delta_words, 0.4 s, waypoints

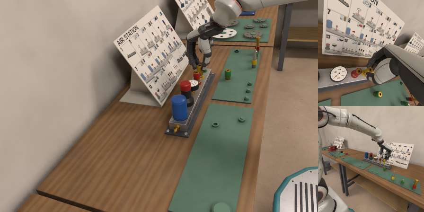R 99 508 953, 0 100 0, -58 0 82, 16, tips 20 48 176, 33 85 177, 9 86 177, -14 61 80, -31 59 72. Base. Camera 598, -8 58 81, 99 13 0

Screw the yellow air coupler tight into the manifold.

R left 1 up 1 cw 29 close 15t501508498i499496499m500496499r500500499l501500500 B500500500
